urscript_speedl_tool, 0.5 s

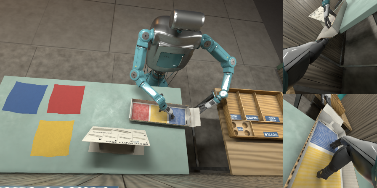R 373 1261 408, -1 100 -7, 90 -2 -43, 96, tips 16 -11 122, 21 105 124, 4 106 125. L 730 1280 472, -14 97 -19, 80 22 56, 31, tips 55 -104 74, 27 -145 94, 5 -154 102. Base. Camera 2076, 11 90 42, 99 -13 0

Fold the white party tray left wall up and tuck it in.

speedl(in_tool([0.000, 0.000, 0.000, 0.00, 0.00, 0.00]), a=5) # right
rq_move(25) # right
set_thumb([0.000, 0.000, 0.000]) # right
set_index([0.000, 0.000, 0.000]) # right
set_middle([0.000, 0.000, 0.000]) # right
speedl(in_tool([-0.008, -0.020, -0.039, -0.05, 0.04, 0.17]), a=5) # left
rq_move(175) # left
set_thumb([0.000, 0.000, 0.000]) # left
set_index([-0.001, 0.005, 0.008]) # left
set_middle([0.000, 0.000, 0.000]) # left
set_base([0.000, 0.000, 0.000])
